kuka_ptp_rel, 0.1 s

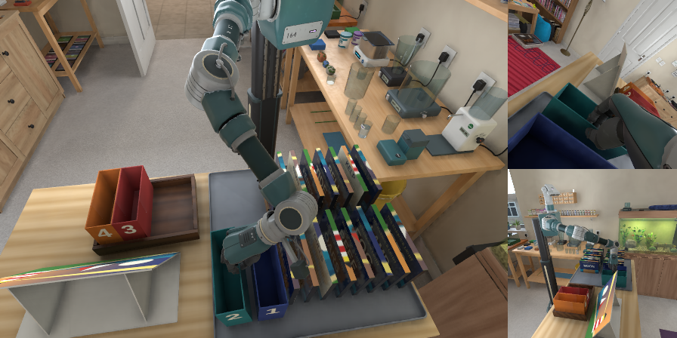R joints 81 36 -112 54 -114 88 -51, 618 -402 128, -2 -7 -100, -21 -97 7, 0, tips 14 40 123, 22 52 125, 3 52 125, -10 40 61, -21 39 55. Torso joints 845. Base. Camera 844 -474 757, -60 27 -76, 40 92 1

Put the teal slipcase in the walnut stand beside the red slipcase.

PTP_REL {A1 0.42, A2 -1.31, A3 -1.11, A4 -0.34, A5 -1.11, A6 2.11, A7 0.60}
SET_little({little_x -0.5, little_y 0.1, little_z -1.3})
